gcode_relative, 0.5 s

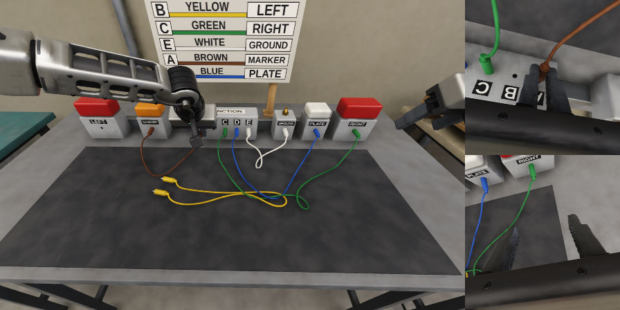R 449 -384 172, 50 -1 -86, -2 -100 0, 66. L 581 95 53, 50 -1 -87, 1 100 0, 11. Base. Head 0 43. Camera 123 0 387, 73 0 -68, 0 -100 0

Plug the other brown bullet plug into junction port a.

T2 G91 G1 X4.9 Y-0.1 Z0.6 A0.0 B0.0 C0.0 S0.0
